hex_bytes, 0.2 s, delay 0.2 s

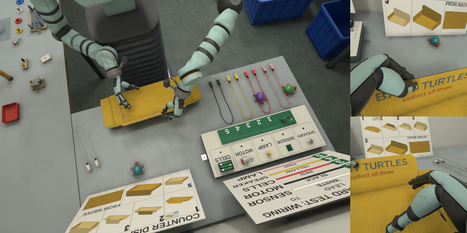R -236 815 378, 68 67 -29, -33 -7 -94, 81, tips 13 -11 103, 18 89 104, 3 90 105. L -90 776 282, -75 66 -2, -33 -36 87, 0, tips 13 -33 104, 18 -41 105, 4 -41 104. Base. Camera 853, -5 94 33, 100 6 0

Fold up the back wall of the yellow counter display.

8037F57F68008008000008008008008008008008008008007FB80D7F9800800800FFF800800800800800800800800800800800800
